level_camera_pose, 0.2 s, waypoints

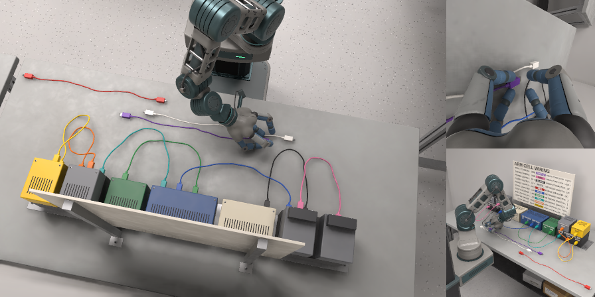R 149 1218 472, 71 69 -13, 35 -51 -78, 37, tips 0 -27 156, 30 0 157, 0 29 157, -29 0 157. Base. Camera 1248, 1 94 34, 100 -1 0
R537804368571569487535449422037t500500500i500500500m500500500r500500500 B500500500

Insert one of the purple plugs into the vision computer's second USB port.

R538805368571569487535449422032t500501502i496500501m500496501r506500500
